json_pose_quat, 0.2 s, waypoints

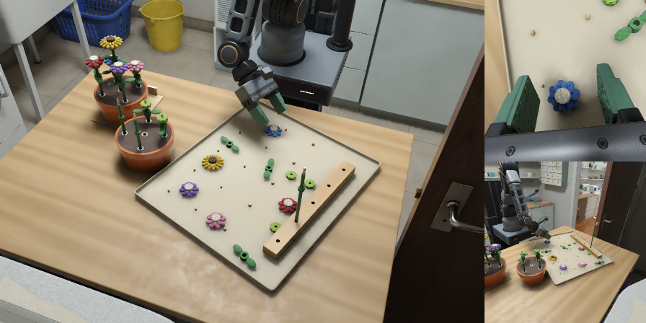R 424 80 76, 33 70 -63, 91 -42 0, 62. Base. Camera 1383 331 898, -66 -23 -71, -34 94 2
{"arm": {"position": [0.424, 0.080, 0.076], "rotation": [0.230, -0.760, -0.488, -0.362], "gripper": 0.062}, "base": [0.000, 0.000, 0.000]}

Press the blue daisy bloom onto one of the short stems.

{"arm": {"position": [0.417, 0.088, 0.063], "rotation": [0.239, -0.753, -0.499, -0.356]}}
